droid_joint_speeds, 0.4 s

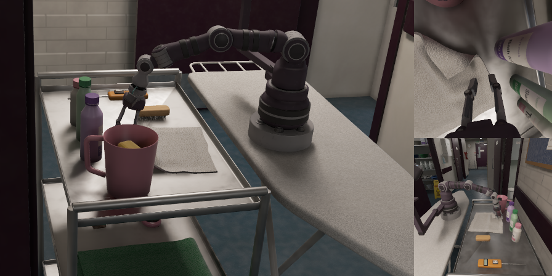R joints 11 79 10 40 11 46 -99, 410 -57 894, 25 -1 -97, 95 -18 25, 24. Camera 759 1489 1677, -31 -84 -44, -95 30 9

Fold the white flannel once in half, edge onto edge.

[0.70, -0.40, 0.61, 1.04, -0.02, -0.29, 0.62, 0.82]
